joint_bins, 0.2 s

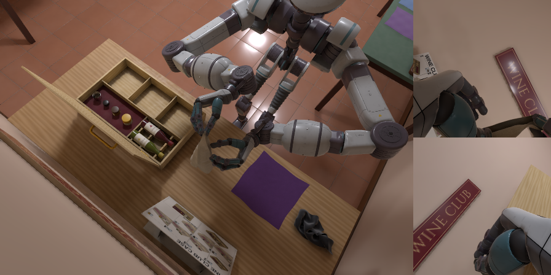R joints 94 26 -56 117 0 -99 145, 804 -15 1363, 88 45 -18, 45 -89 0, 0, tips 21 49 154, 30 64 155, 6 64 155. L joints 124 46 -115 118 157 60 33, 805 49 1255, 59 -79 18, -80 -60 -1, 26, tips 22 -35 153, 30 -81 155, 5 -81 154. Torso joints 480. Base. Camera 1155 171 2197, -37 -18 -91, -59 81 8

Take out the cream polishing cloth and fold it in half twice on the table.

125 128 127 128 127 129 129 0 128 128 128 128 128 128 128 128 128 123 122 130 121 128 128 129 55 128 128 128 128 128 128 128 128 128 131 128 128 128
